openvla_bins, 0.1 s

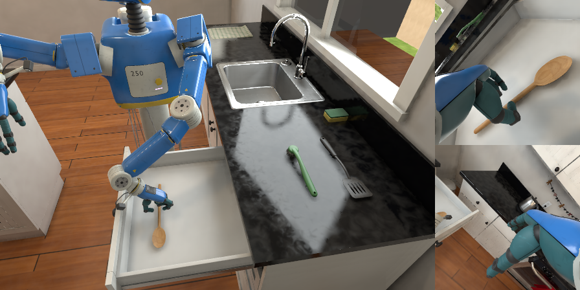R -546 -27 734, 0 75 66, 26 64 -72, 96, tips 15 -12 123, 21 106 124, 4 106 125. L -227 255 1051, 0 75 66, -99 11 -12, 19, tips 17 -22 106, 17 -68 107, 6 -44 74. Base. Camera 1681, 0 -75 -66

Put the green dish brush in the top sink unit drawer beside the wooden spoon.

128 128 128 128 128 128 255 128 128 128 128 128 128 128 128 128 133 116 119 128 128 128 45 128 129 128 128 128 128 128 128 128 128 128 128
